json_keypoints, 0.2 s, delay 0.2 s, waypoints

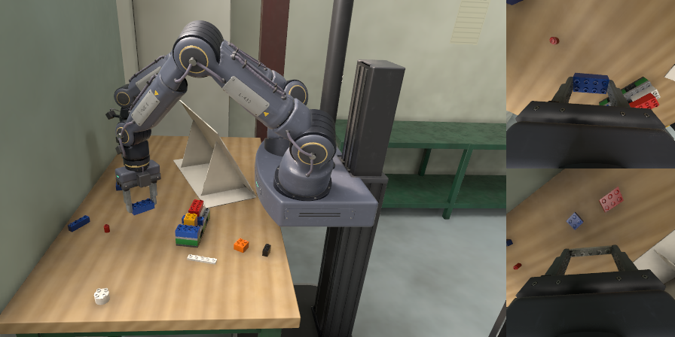R 602 -167 917, 0 0 -100, -39 -92 0, 79. L 517 112 895, 0 0 -100, -80 -60 0, 62. Base. Camera 272 997 1439, -7 -90 -43, -100 6 4
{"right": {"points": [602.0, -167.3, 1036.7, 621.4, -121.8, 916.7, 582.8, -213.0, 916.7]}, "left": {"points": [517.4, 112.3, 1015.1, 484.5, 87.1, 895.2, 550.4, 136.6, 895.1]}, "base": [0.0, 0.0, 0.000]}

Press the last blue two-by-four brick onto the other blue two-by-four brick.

{"right": {"points": [601.9, -167.2, 1036.7, 619.5, -126.4, 916.7, 584.8, -208.5, 916.8]}, "left": {"points": [496.0, 126.2, 1017.4, 464.0, 108.1, 897.5, 527.8, 143.4, 897.3]}, "base": [0.2, -0.2, 0.000]}
